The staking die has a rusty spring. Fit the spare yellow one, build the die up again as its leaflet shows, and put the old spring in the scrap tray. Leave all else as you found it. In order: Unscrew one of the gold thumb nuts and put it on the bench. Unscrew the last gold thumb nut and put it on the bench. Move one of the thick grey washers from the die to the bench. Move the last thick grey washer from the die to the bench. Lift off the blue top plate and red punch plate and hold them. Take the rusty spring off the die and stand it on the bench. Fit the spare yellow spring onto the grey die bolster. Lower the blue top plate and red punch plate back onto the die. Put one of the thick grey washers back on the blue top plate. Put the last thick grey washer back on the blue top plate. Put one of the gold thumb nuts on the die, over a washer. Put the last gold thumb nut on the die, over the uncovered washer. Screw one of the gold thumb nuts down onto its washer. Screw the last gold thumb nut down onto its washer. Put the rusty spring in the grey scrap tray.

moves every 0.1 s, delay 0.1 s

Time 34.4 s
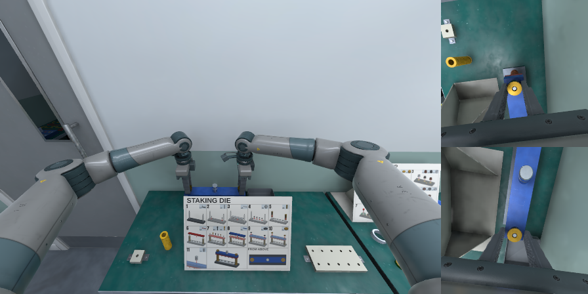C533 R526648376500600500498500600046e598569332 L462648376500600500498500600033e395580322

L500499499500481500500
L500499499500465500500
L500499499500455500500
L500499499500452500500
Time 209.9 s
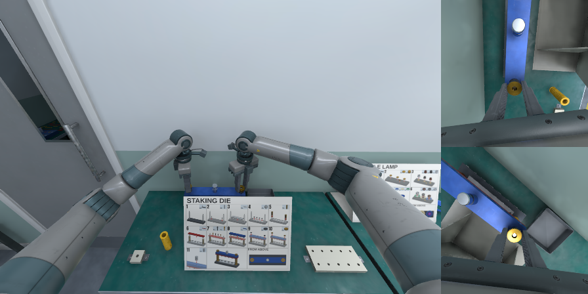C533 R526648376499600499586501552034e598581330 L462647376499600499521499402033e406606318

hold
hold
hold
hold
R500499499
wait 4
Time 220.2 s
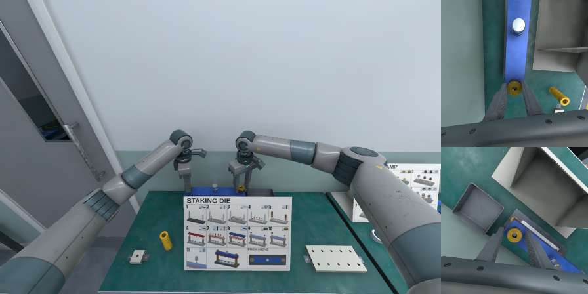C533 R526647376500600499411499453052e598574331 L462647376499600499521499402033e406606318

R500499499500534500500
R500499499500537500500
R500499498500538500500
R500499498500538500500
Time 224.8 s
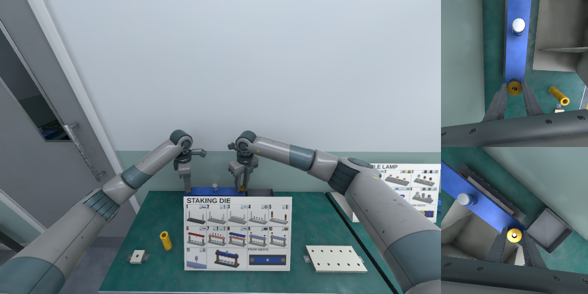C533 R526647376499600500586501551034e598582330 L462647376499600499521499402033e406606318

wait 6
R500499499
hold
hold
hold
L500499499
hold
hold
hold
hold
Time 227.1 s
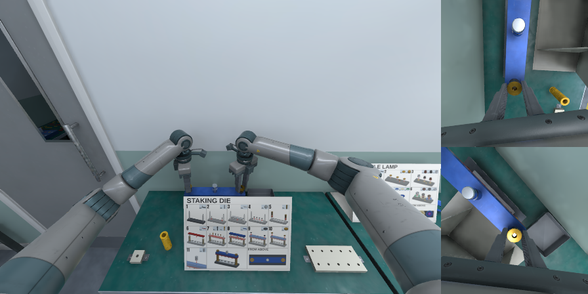C533 R526647376499600500575500566034e598582330 L462647376499600499521499402033e406606318

R500499498500452501500
R500499498500452501500
R500499498500452501500
R500499498500451500500
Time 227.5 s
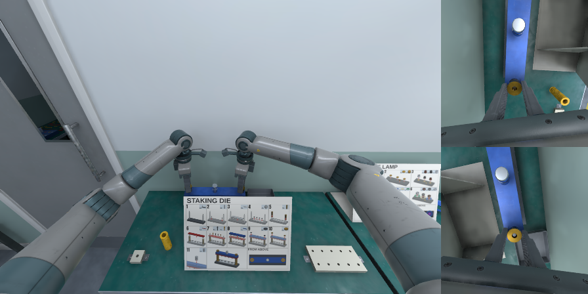C533 R525647376499600500525501597034e598580330 L462647376499600499521499402033e406606318

R500499498500451500500
R500499499500451500500
R500499499500452501500
R501499499501452501500
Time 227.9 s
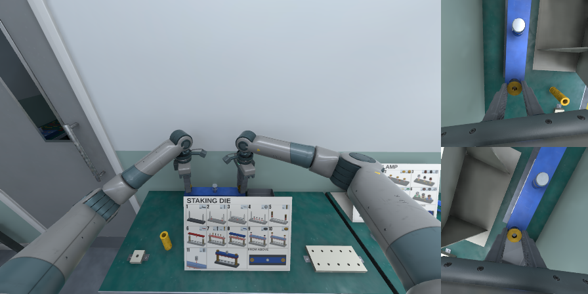C533 R525647376499600499459501591034e598578330 L462647376499600499521499402033e406606318

R501499499501452500500
R501499499501452500500
R500499499500451500500
R500499499500451500500
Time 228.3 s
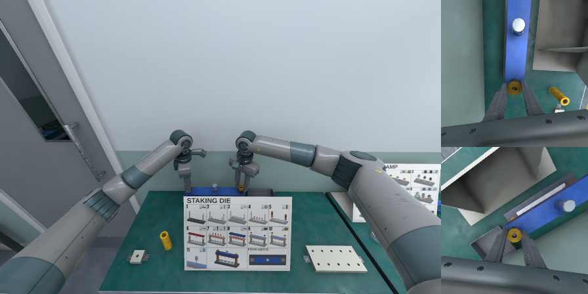C533 R526647376499600499415500553034e598576331 L462647376499600499521499402033e406606318

R500499499500451500500
R500499499501452500500
R500499499501452501500
R501499499500452501500
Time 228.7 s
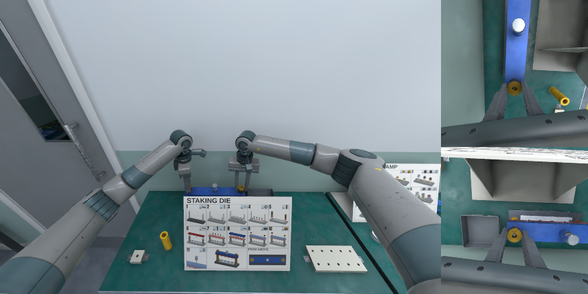C533 R526647376500600499400500503034e598575331 L462647376499600499521499402033e406606318

R501498499500455500500
R500498499500470500500
R500499499501485500500
hold
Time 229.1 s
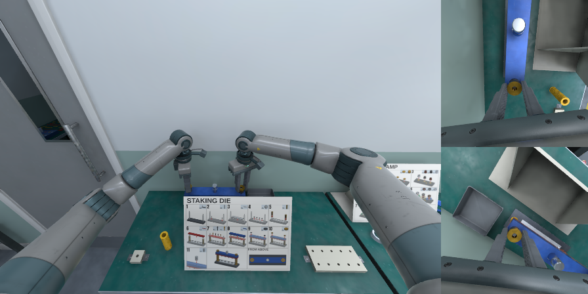C533 R526647376500600499413499450034e598574331 L462647376499600499521499402033e406606318

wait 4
R500498499
hold
hold
R500497499
hold
R500499499
hold
hold
hold
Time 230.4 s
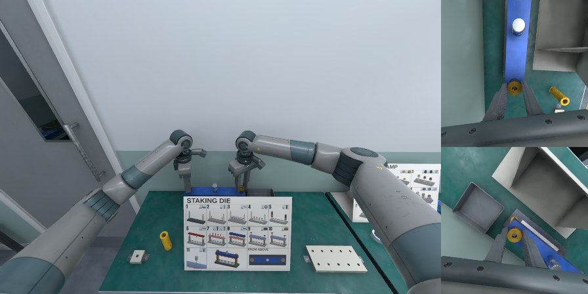C533 R526647376500600499414499449034e598574331 L462647376499600499521499402033e406606318

hold
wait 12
R500499499500500500518
hold
hold
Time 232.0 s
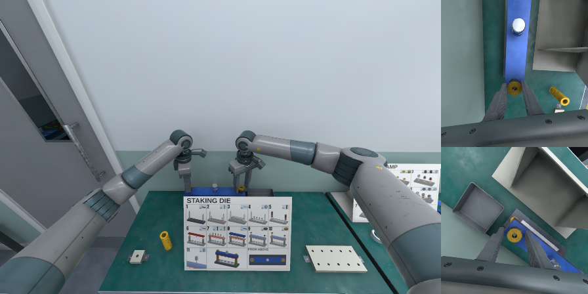C533 R526647376500600499414499449052e598574331 L462647376499600499521499402033e406606318

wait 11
R500499499500507500500
R500499499500519500500
R500499499500530500500
R500499499500536500500
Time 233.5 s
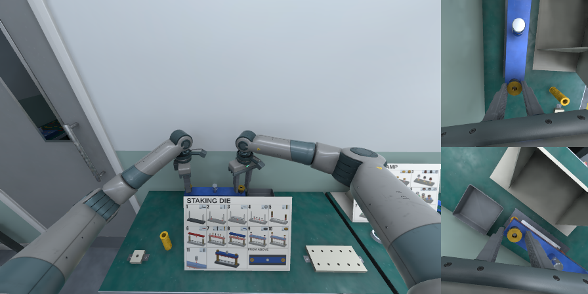C533 R526647376500600499410499456052e598574331 L462647376499600499521499402033e406606318

R500499498500537500500
R500499498500538500500
R500499498500538500500
R500499499500538500500
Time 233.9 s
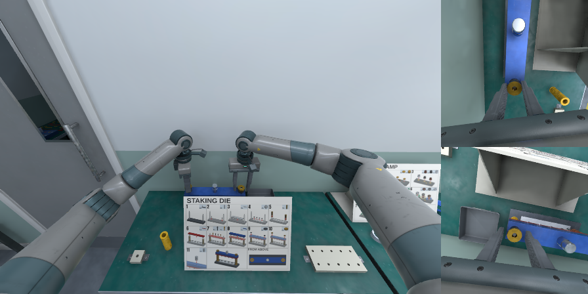C533 R526647376499600499400499506052e598575331 L462647376499600499521499402033e406606318

R500499499500537499500
R500499499500537499500
R500499499500537500500
R500499499500537500500
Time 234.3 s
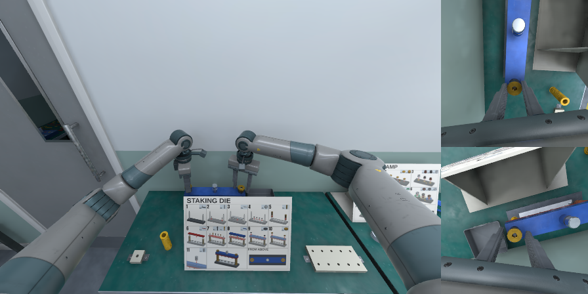C533 R526647376500600499413500550052e598576331 L462647376499600499521499402033e406606318

R501499499500537500500
R500499499500538500500
R500499499500538500500
R500499499500538500500
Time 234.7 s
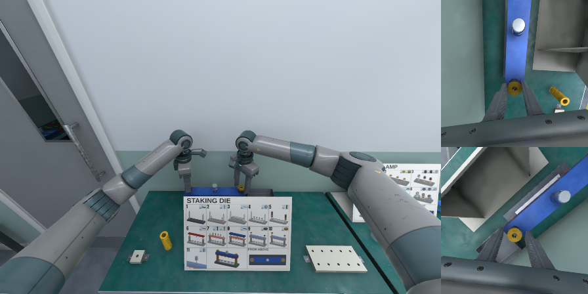C533 R526647376500600499440500580052e598577330 L462647376499600499521499402033e406606318

R500499499500537500500
R500499499500537500500
R500499499500537500500
R500499499500538500500
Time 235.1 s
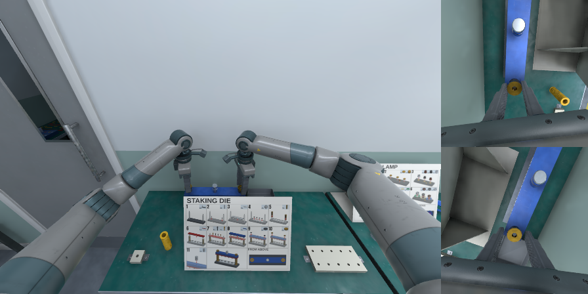C533 R526647376499600499488501599052e598579330 L462647376499600499521499402033e406606318

R500499499500538500500
R500499498500537500500
R499499498500537500500
R499499498500537500500
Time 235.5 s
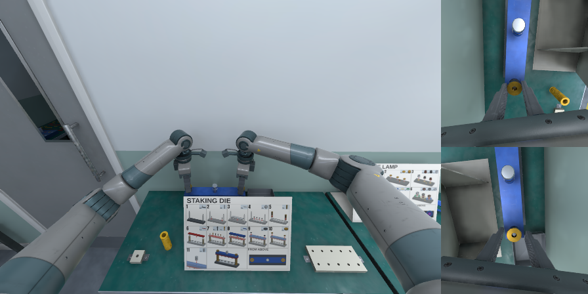C533 R526647376499600499534501594052e598581330 L462647376499600499521499402033e406606318

R500499499500538499500
R500499499500538499500
R500499499500537500500
R500499499500530500500
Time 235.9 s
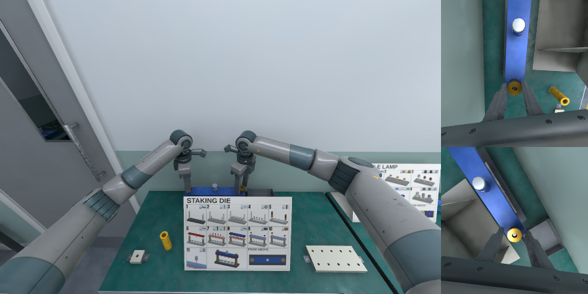C533 R525647376499600500573501569052e598582330 L462647376499600499521499402033e406606318

R501499499500518500500
hold
hold
hold
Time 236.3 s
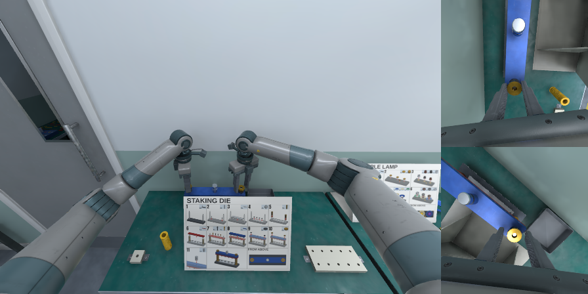C533 R526647376499600500586501551052e598583330 L462647376499600499521499402033e406606318

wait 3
R500499499500500500497
hold
R500499498500500500497
hold
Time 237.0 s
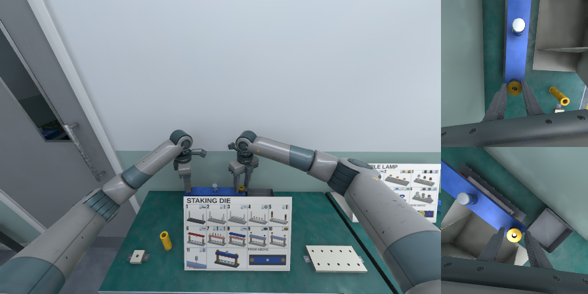C533 R526647376499600500586501552046e598583330 L462647376499600499521499402033e406606318

R500499499500500500497
R500499499
R500499499500500500497
hold
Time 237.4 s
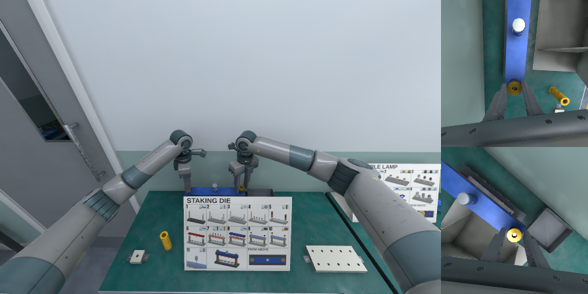C533 R526647376499600499586501552043e598583330 L462647376499600499521499402033e406606318

R500499499500500500497
hold
R500499499500500500497
hold
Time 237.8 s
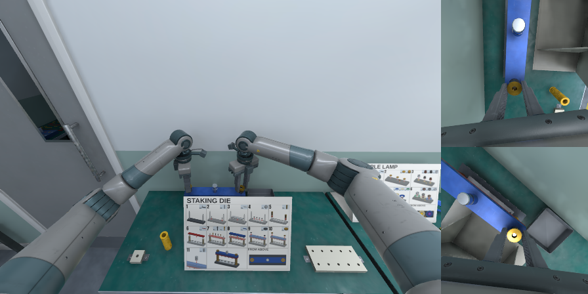C533 R526647376499600499586501552037e597583330 L462647376499600499521499402033e406606318

R500498499501500500497
hold
hold
R500498499500500500500
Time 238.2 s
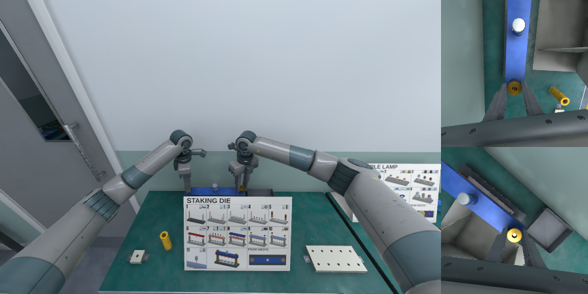C533 R526647376499600500586501552034e598583329 L462647376499600499521499402033e406606318

hold
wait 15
R500498499500491500500
R500498498500475500500
R500498498500461500500
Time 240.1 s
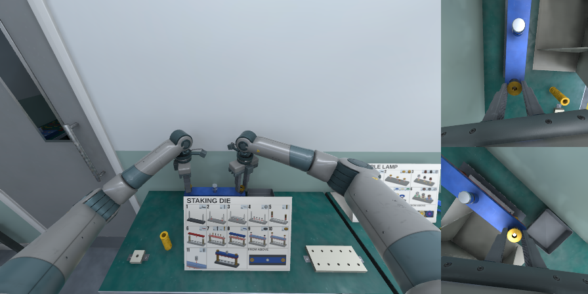C533 R526647376499600499582501557034e597583330 L462647376499600499521499402033e406606318

R500498498501454500500
R500498498501452501500
R500498498500452501500
R500498499500452500500
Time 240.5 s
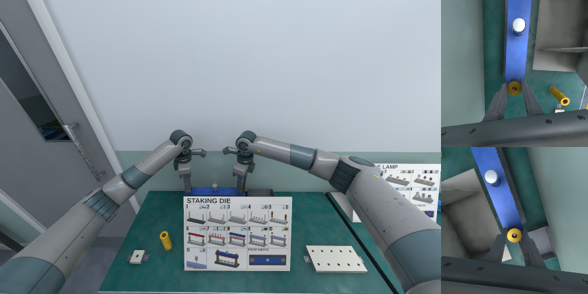C533 R526647376499600500540501592034e598581330 L462647375499600499521499402033e406606318

R500498499500452500500
R500498499500451500500
R500498499500451500500
R500498499500452500500
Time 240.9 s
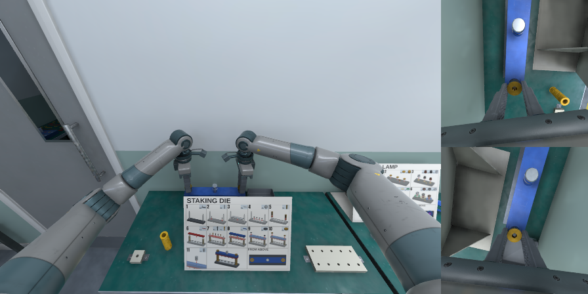C533 R526647376499600499482501598034e598579330 L462647376499600499521499402033e406606318

R501498499500452500497
R501498499500452500500
R501498499501451500500
R501498499501451501500
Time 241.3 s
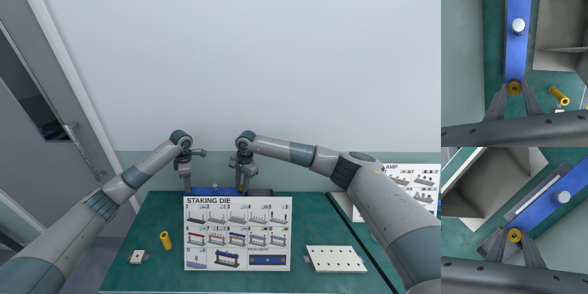C533 R526647376500600499424500566033e598577331 L462647376499600499521499402033e406606318

R500498498500452501500
R500498498500452500500
R500499498501452500500
R500499499501451500500
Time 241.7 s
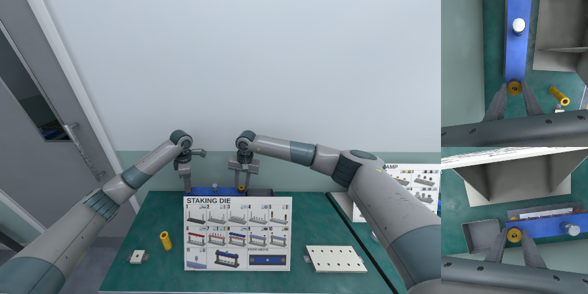C533 R526647376500600499402500519033e598576331 L462647376499600499521499402033e406606318

R500499499500451500500
R501499499500451500500
R500499499500461500500
R500499499500477500500
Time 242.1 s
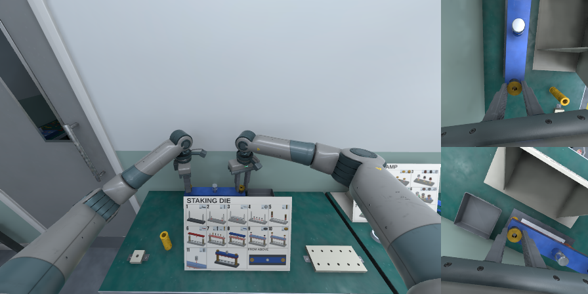C533 R526647376500600499410500456033e598574331 L462647376499600499521499402033e406606318

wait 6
R500498499
hold
R500497499
hold
R500499499
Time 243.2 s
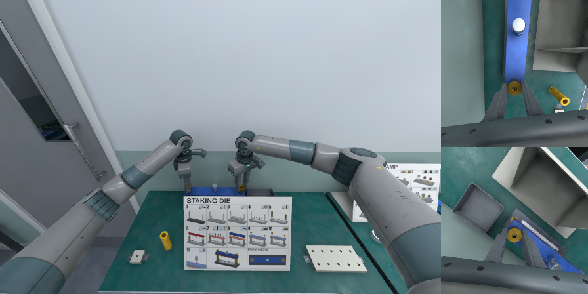C533 R526647376500600499414500449033e598574331 L462647376499600499521499402033e406606318

hold
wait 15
R500499499500500500518
hold
hold
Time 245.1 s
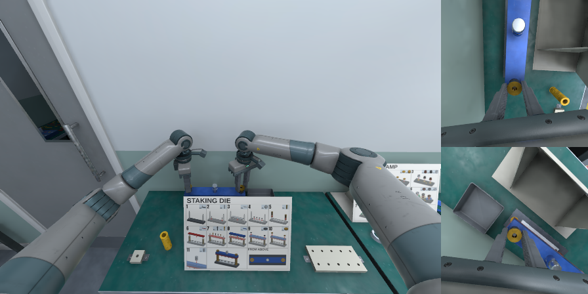C533 R526647376500600499414500449042e598574331 L462647376499600499521499402033e406606318

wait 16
R501498499
hold
hold
hold
R500499499500502500500
R499499499500513500500
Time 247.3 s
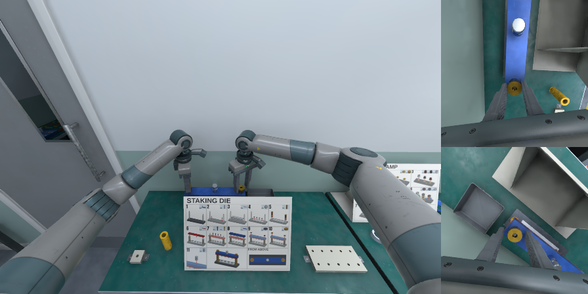C533 R526647376500600499414500449051e598574331 L462647376499600499521499402033e406606318

R499499498500525500500
R499499498500534500500
R500499498500537500500
R500499499500537500500
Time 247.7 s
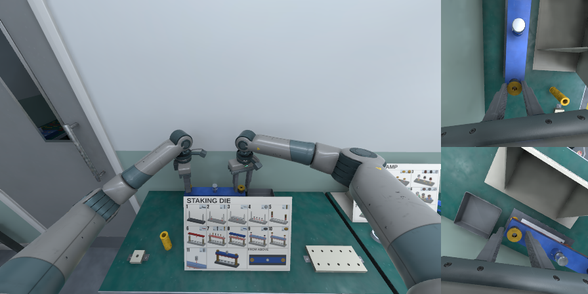C533 R526647376500600499403500477051e598575331 L462647376499600499521499402033e406606318

R500499499500537500500
R500499499500538500500
R500499499500538500500
R500499499500538500500
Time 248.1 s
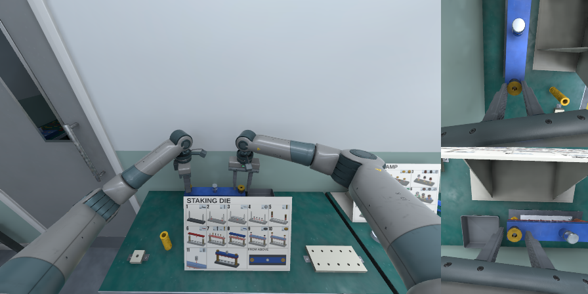C533 R526647376500600499402500517051e598576331 L462647376499600499521499402033e406606318

R500499499500537500500
R500499499500537500500
R500499499500537499500
R500499498500537499500
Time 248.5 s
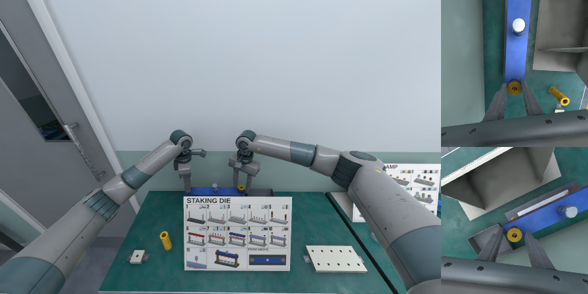C533 R526647376499600499423500564051e598577330 L462647376499600499521499402033e406606318

R500499498500538500500
R500499498500538500500
R500499499500538500500
R499499499500537500500
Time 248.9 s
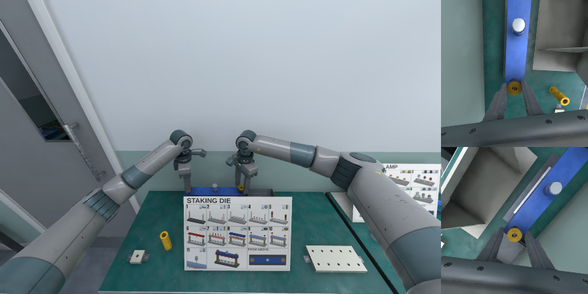C533 R526647376499600499456500590051e598578330 L462647376499600499521499402033e406606318

R499499499500537500500
R500499499500537500500
R500499499500537500500
R501499499500538500500
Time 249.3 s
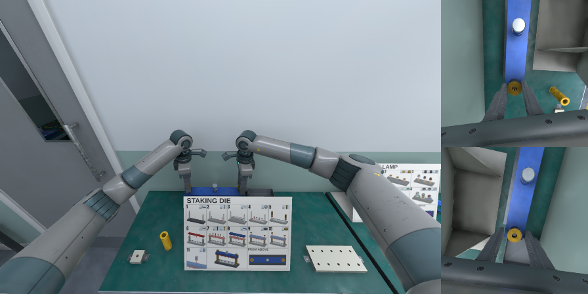C533 R525647376499600499500501600051e598579330 L462647376499600499521499402033e406606318

R501499499500538500500
R501499499500537500500
R500499498500537500500
R500499498500537500500
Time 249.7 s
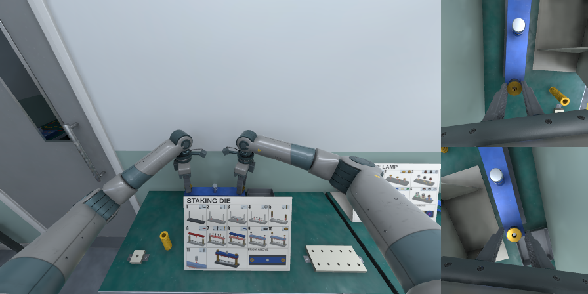C533 R526647376499600499550501587051e598581330 L462647376499600499521499402033e406606318

R500499499500538500500
R500499499500536500500
R499499499500525499500
hold
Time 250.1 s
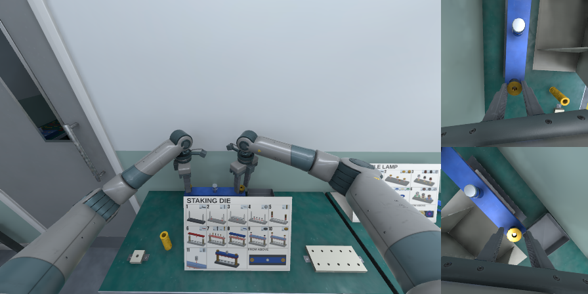C533 R526647376498600500583501556051e598583329 L462647376499600499521499402033e406606318

hold
hold
hold
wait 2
R501499499500500501497
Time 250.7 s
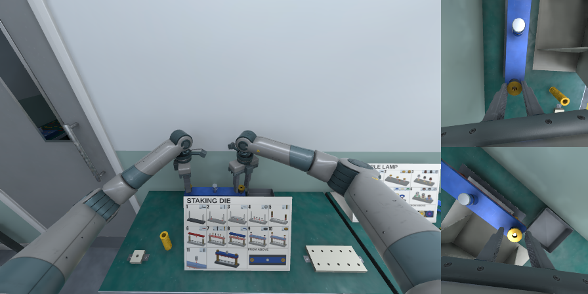C533 R526647376499600500586501551051e598583330 L462647376499600499521499402033e406606318

hold
R500499499500500500497
hold
R500499498500500500497
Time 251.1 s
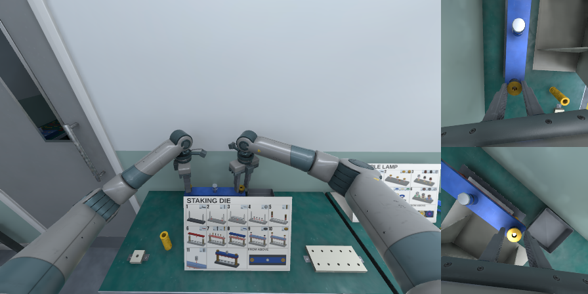C533 R526647376499600500586501551045e598583329 L462647376499600499521499402033e406606318

hold
R500499498500500500497
R500499499
R500499499500500500497
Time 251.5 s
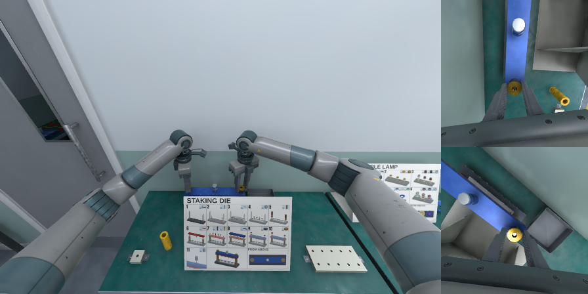C533 R526647376499600500586501551039e598583329 L462647376499600499521499402033e406606318

hold
R500499499500500500497
hold
R500499499500500500497
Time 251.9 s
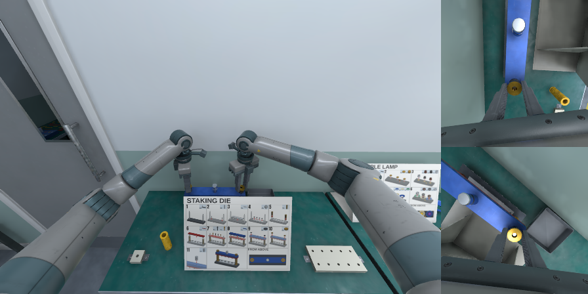C533 R526647376499600500586501551034e598583329 L462647376499600499521499402033e406606318

hold
hold
hold
hold
hold
hold
R500499499500500500497
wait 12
R500499499501491500500
R500499499501475500500
R500499499501461500500
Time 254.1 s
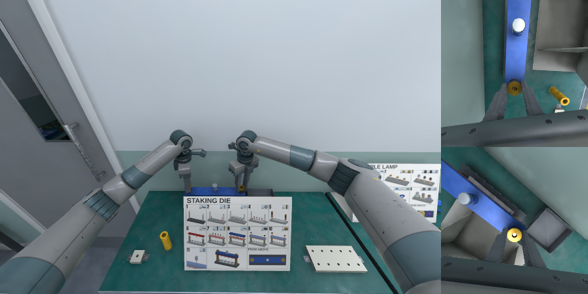C533 R526647376499600500583501556033e598583330 L462647376499600499521499402033e406606318

R500499499500454500500
R500499499500452500500
R500499499500452500500
R500499499500452501500
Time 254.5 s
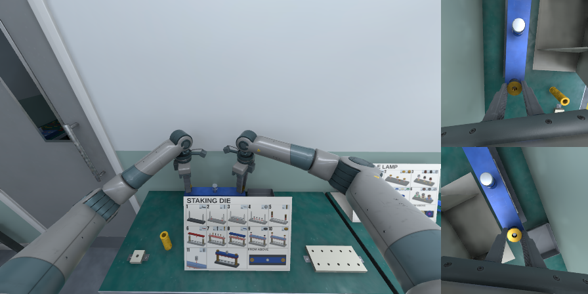C533 R526647376499600499547501588033e598581330 L462647376499600499521499402033e406606318

R500499499500452501500 L500499499
R500499499501451501500
R500499499501451500500
R500499499501451500500
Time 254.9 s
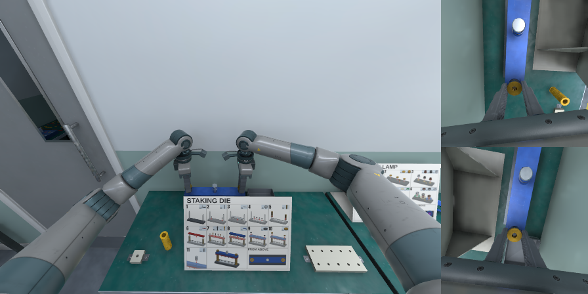C533 R526647376499600499490501599033e598579330 L462647376499600499521499402033e406606318

R500499498500452500500
R500499498500452500500
R500499498500452500500
R500499499500451500500
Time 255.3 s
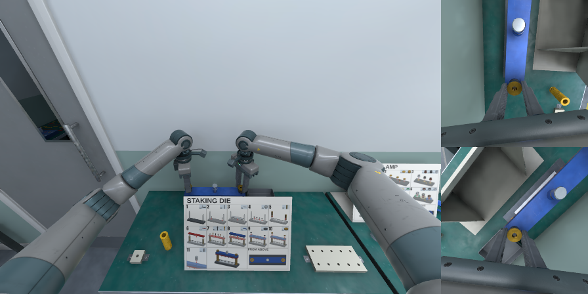C533 R526647376499600499435500576033e598577330 L462647376499600499521499402033e406606318

R500499499500451500500
R500499499500452500500
R500499499500452501500
R500499499500452501500
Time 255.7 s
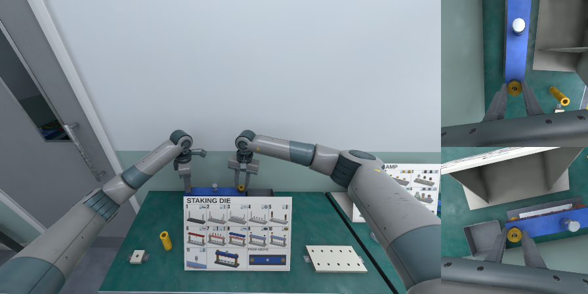C533 R526647376500600498402500519033e598576331 L462647376499600499521499402033e406606318

R500499499501452501500
R501499499501452500500
R501499498501460500500
R500499498500476500500
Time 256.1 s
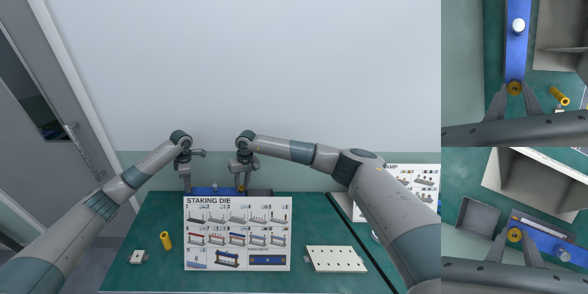C533 R526647376500600499408500461033e598574331 L462647376499600499521499402033e406606318

hold
hold
R500499499
hold
